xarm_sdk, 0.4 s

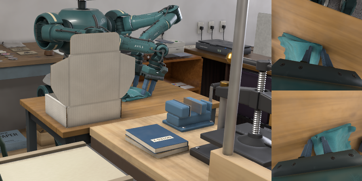R 487 37 19, -11 -25 -96, -3 -97 26, 31. L 377 39 19, 8 -26 -96, 3 96 -26, 31. Base. Camera 1852 -1287 561, -71 65 -27, 67 74 4
right.set_servo_cartesian([486.9, 37.1, 19.2, 164.9, 5.6, -3.2])
right.set_gripper_position(240)
left.set_servo_cartesian([377.2, 39.0, 19.1, -164.7, 5.0, 179.4])
left.set_gripper_position(239)
base.move(0.0, 0.0, 0.0)

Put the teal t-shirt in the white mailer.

right.set_servo_cartesian([487.5, 30.7, 20.7, 168.4, 5.5, -2.8])
right.set_gripper_position(151)
left.set_servo_cartesian([377.2, 33.2, 21.4, -168.0, 5.2, 179.1])
left.set_gripper_position(149)
